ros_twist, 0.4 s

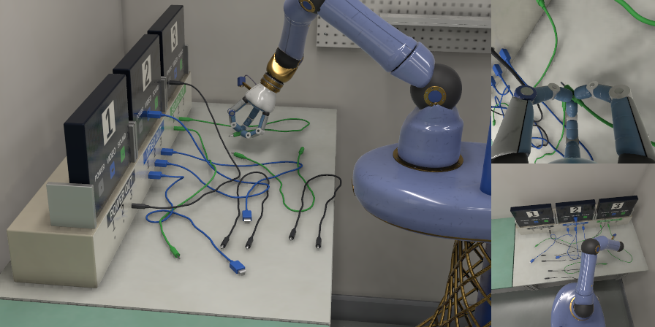R 531 -246 847, 50 19 -84, -78 -31 -54, 7, tips 0 -10 129, 11 4 132, -12 5 132. Base. Camera 300 1646 1645, 10 -90 -42, -99 -12 1

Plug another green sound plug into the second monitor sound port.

twist: {linear: {x: 0.042, y: 0.119, z: 0.147}, angular: {x: 0.07, y: -0.20, z: -0.30}}
gripper: {position: 0.000}
thumb: {thumb_x: 0.000, thumb_y: 0.003, thumb_z: -0.002}
index: {index_x: -0.008, index_y: -0.002, index_z: -0.007}
middle: {middle_x: 0.008, middle_y: -0.005, middle_z: -0.007}
cmd_vel: {linear: {x: 0.000, y: 0.000}, angular: {z: 0.000}}
